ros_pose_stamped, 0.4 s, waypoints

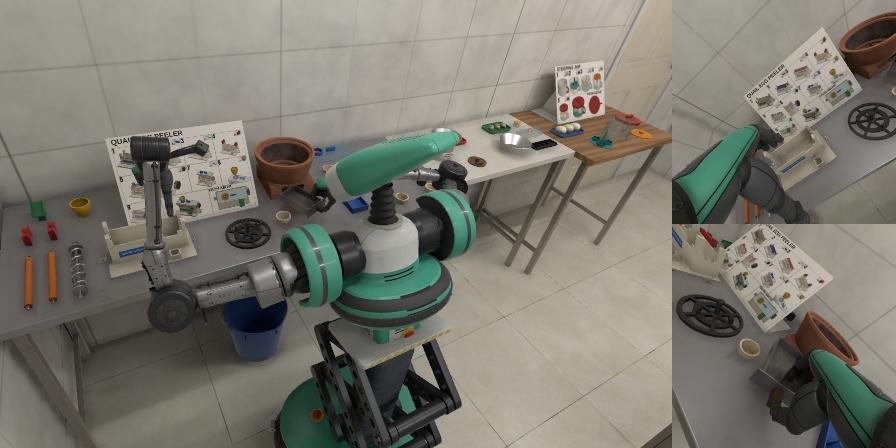R 459 -19 75, 18 9 -98, 87 45 20, 15, tips 16 25 124, 15 65 125, 7 45 62, -10 43 56, -22 42 51. L 375 463 285, 0 0 -100, -100 0 0, 96, tips 15 12 123, 21 -106 124, 4 -106 125, -13 -107 122, -28 -104 102. Base. Camera -533 532 920, 66 -41 -63, -47 -88 9
right_pose: {position: {x: 0.4594, y: -0.0187, z: 0.0747}, orientation: {x: 0.516, y: 0.850, z: 0.086, w: 0.052}}
right_gripper: {position: 0.0148}
right_thumb: {thumb_x: 0.0156, thumb_y: 0.0252, thumb_z: 0.1239}
right_index: {index_x: 0.0150, index_y: 0.0649, index_z: 0.1247}
right_middle: {middle_x: 0.0067, middle_y: 0.0450, middle_z: 0.0625}
right_ring: {ring_x: -0.0101, ring_y: 0.0426, ring_z: 0.0560}
right_little: {little_x: -0.0220, little_y: 0.0419, little_z: 0.0510}
left_pose: {position: {x: 0.3752, y: 0.4631, z: 0.2851}, orientation: {x: 0.707, y: -0.707, z: 0.000, w: 0.000}}
left_gripper: {position: 0.0960}
left_thumb: {thumb_x: 0.0150, thumb_y: 0.0120, thumb_z: 0.1231}
left_index: {index_x: 0.0211, index_y: -0.1057, index_z: 0.1242}
left_middle: {middle_x: 0.0040, middle_y: -0.1062, middle_z: 0.1253}
left_ring: {ring_x: -0.0126, ring_y: -0.1069, ring_z: 0.1215}
left_little: {little_x: -0.0281, little_y: -0.1044, little_z: 0.1022}
base: {forward: 0.0000, left: 0.0000, turn_left: 0.000}

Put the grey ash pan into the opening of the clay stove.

right_pose: {position: {x: 0.4711, y: 0.0095, z: 0.0456}, orientation: {x: 0.708, y: 0.698, z: 0.074, w: 0.071}}
right_gripper: {position: 0.0000}
right_thumb: {thumb_x: 0.0181, thumb_y: 0.0497, thumb_z: 0.1160}
right_index: {index_x: 0.0195, index_y: 0.0415, index_z: 0.1162}
right_middle: {middle_x: 0.0066, middle_y: 0.0450, middle_z: 0.0631}
right_ring: {ring_x: -0.0106, ring_y: 0.0421, ring_z: 0.0564}
right_little: {little_x: -0.0216, little_y: 0.0420, little_z: 0.0512}
left_pose: {position: {x: 0.3752, y: 0.4634, z: 0.2849}, orientation: {x: 0.707, y: -0.707, z: 0.000, w: 0.000}}
base: {forward: -0.0001, left: 0.0001, turn_left: 0.000}
